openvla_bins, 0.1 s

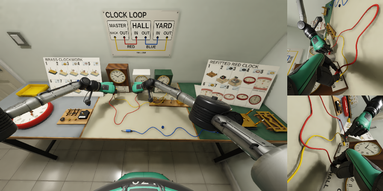R -46 -28 767, -1 16 99, -100 1 -1, 0, tips 18 42 124, 22 50 126, 6 45 63, -10 42 56, -22 42 51. L -225 -21 716, 1 14 99, -100 -1 1, 2, tips 15 -34 124, 16 -58 125, 7 -45 64, -10 -43 57, -21 -41 52. Base. Head 0 42. Camera 1389, 0 -71 -71

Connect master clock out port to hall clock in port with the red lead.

128 128 128 128 128 128 10 128 121 129 127 136 129 128 129 129 128 127 128 128 128 128 132 128 129 128 128 128 0 128 128 128 128 128 128 128 128 128 128 128 128 128 128 128 128 128 128 128 128
